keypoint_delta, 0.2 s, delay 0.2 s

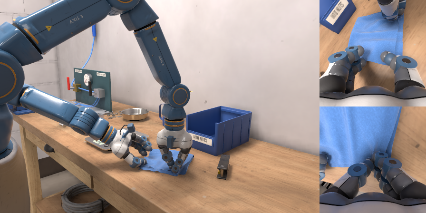R 43 356 753, 0 100 1, 94 0 -35, 0, tips 0 -5 117, 16 8 119, -15 8 119. L -59 354 817, 81 57 12, -11 35 -93, 30, tips 0 27 115, 15 -25 118, -15 -25 117. Camera 385, 0 23 97, 100 0 0

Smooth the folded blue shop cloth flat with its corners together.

R501494499t500517487i499486492m500486492 L500500500500502496501499504t500500500i500500500m500500500
